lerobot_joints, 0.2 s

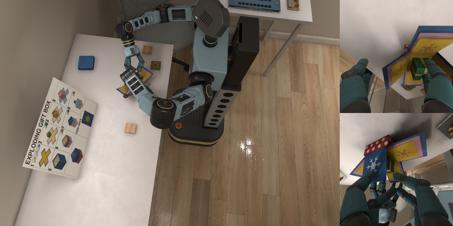R joints 60 20 -53 93 101 -87 -145, 404 61 918, -36 65 -67, -87 -50 -1, 36, tips 20 -50 134, 19 1 127, -19 6 129, -19 -6 129. L joints -38 135 35 122 -50 58 15, 374 159 883, -12 -22 -97, 85 -52 2, 112, tips 18 66 131, 19 -66 131, -19 -66 131, -19 66 131. Torso joints 587. Base. Camera 171 764 2118, 2 -37 -93, -99 -12 2
{"right_j1.pos": 59.8, "right_j2.pos": 19.9, "right_j3.pos": -53.3, "right_j4.pos": 92.8, "right_j5.pos": 101.4, "right_j6.pos": -86.8, "right_j7.pos": -145.0, "right_grip.pos": 32, "right_thumb_x.pos": 19.9, "right_thumb_y.pos": -50.4, "right_thumb_z.pos": 133.9, "right_index_x.pos": 18.6, "right_index_y.pos": 1.3, "right_index_z.pos": 126.9, "right_middle_x.pos": -18.6, "right_middle_y.pos": 6.3, "right_middle_z.pos": 129.0, "right_ring_x.pos": -18.6, "right_ring_y.pos": -6.1, "right_ring_z.pos": 128.9, "left_j1.pos": -37.9, "left_j2.pos": 135.4, "left_j3.pos": 35.5, "left_j4.pos": 122.3, "left_j5.pos": -49.6, "left_j6.pos": 57.6, "left_j7.pos": 14.9, "left_grip.pos": 100, "left_thumb_x.pos": 18.3, "left_thumb_y.pos": 65.6, "left_thumb_z.pos": 130.7, "left_index_x.pos": 18.6, "left_index_y.pos": -65.9, "left_index_z.pos": 130.7, "left_middle_x.pos": -18.6, "left_middle_y.pos": -66.0, "left_middle_z.pos": 130.9, "left_ring_x.pos": -18.6, "left_ring_y.pos": 66.4, "left_ring_z.pos": 130.8, "t1.pos": 587.1, "forward.pos": 0.0, "left.pos": 0.0, "turn_left.pos": 0.0}

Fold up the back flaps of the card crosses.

{"right_j1.pos": 59.8, "right_j2.pos": 19.8, "right_j3.pos": -53.3, "right_j4.pos": 92.7, "right_j5.pos": 101.5, "right_j6.pos": -86.9, "right_j7.pos": -145.0, "right_grip.pos": 34, "right_thumb_x.pos": 17.3, "right_thumb_y.pos": -53.6, "right_thumb_z.pos": 133.2, "right_index_x.pos": 18.6, "right_index_y.pos": 1.1, "right_index_z.pos": 126.9, "right_middle_x.pos": -18.6, "right_middle_y.pos": 1.4, "right_middle_z.pos": 126.7, "right_ring_x.pos": -18.6, "right_ring_y.pos": -1.6, "right_ring_z.pos": 127.2, "left_j1.pos": -38.3, "left_j2.pos": 136.0, "left_j3.pos": 35.5, "left_j4.pos": 121.9, "left_j5.pos": -49.3, "left_j6.pos": 58.0, "left_j7.pos": 15.0, "left_grip.pos": 100, "left_thumb_x.pos": 18.0, "left_thumb_y.pos": 65.6, "left_thumb_z.pos": 131.0, "left_index_x.pos": 18.6, "left_index_y.pos": -65.8, "left_index_z.pos": 130.8, "left_middle_x.pos": -18.6, "left_middle_y.pos": -65.9, "left_middle_z.pos": 131.0, "left_ring_x.pos": -18.6, "left_ring_y.pos": 60.6, "left_ring_z.pos": 133.0, "t1.pos": 586.8, "forward.pos": -0.2, "left.pos": 0.2, "turn_left.pos": 0.0}
